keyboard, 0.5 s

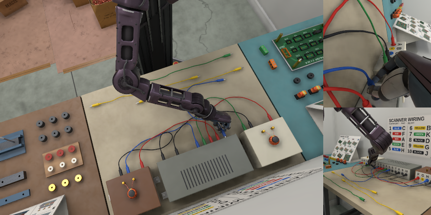R 209 923 247, 19 79 -58, 95 0 31, 0, tips 13 30 105, 14 49 105, 6 36 57, -8 35 50, -18 34 45. Base. Camera 965, -5 93 36, 100 5 0

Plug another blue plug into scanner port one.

> z5 thumb 1 -9 2 index -1 8 1
